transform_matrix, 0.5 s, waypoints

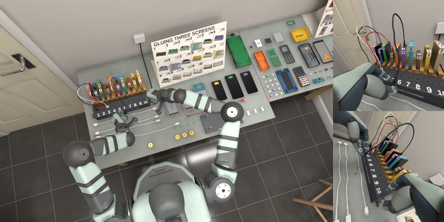R 554 -56 125, -11 14 -98, 82 57 -1, 13, tips 13 21 104, 13 58 105, 5 36 62, -8 34 55. L 528 96 124, 44 -44 -79, -71 -71 0, 4, tips 13 -27 104, 14 -51 106, 6 -38 52, -9 -37 46. Base. Camera 193 -9 1253, 25 -10 -96, -28 -96 2
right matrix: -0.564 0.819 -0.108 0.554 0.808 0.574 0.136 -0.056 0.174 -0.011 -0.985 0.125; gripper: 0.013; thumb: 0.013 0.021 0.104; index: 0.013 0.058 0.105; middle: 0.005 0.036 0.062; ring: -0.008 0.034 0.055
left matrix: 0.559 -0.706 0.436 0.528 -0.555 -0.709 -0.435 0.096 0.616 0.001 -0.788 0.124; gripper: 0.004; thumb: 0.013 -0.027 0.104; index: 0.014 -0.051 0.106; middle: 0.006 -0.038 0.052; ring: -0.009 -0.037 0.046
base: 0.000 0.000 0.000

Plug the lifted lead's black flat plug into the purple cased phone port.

right matrix: -0.601 0.791 -0.111 0.574 0.779 0.611 0.138 -0.026 0.177 -0.004 -0.984 0.122; gripper: 0.012; thumb: 0.013 0.022 0.104; ring: -0.008 0.034 0.056
left matrix: 0.579 -0.257 0.774 0.559 -0.160 -0.966 -0.201 0.136 0.800 -0.008 -0.601 0.119; gripper: 0.000; thumb: 0.014 -0.037 0.101; index: 0.015 -0.041 0.102; middle: 0.006 -0.038 0.053
